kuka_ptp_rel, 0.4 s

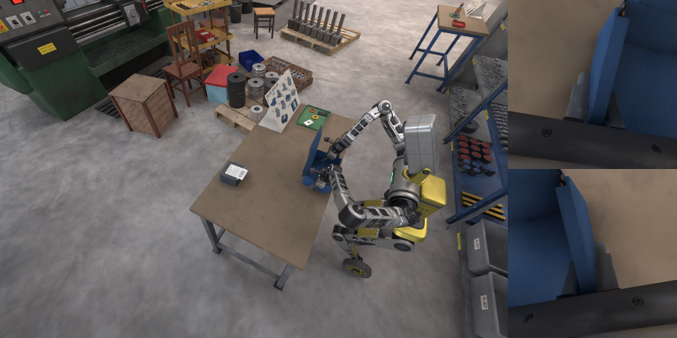R joints 125 26 -126 110 93 -58 80, 468 -102 20, 35 0 -94, -1 -100 0, 9. L joints 115 38 -113 113 85 -69 75, 469 134 21, 35 0 -94, 0 -100 0, 9. Torso joints 231. Base. Camera 469 918 1081, 27 -54 -79, -88 -47 2

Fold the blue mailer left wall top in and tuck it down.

R: PTP_REL {A1 -0.22, A2 0.01, A3 -0.05, A4 -0.26, A5 0.03, A6 0.08, A7 -0.24}
R: GRIP(0.4)
L: PTP_REL {A1 -0.17, A2 -0.19, A3 -0.03, A4 -0.33, A5 0.04, A6 0.05, A7 -0.15}
L: GRIP(8.4)
SET_base({forward 5.0, left 0.0, turn_left -0.02})
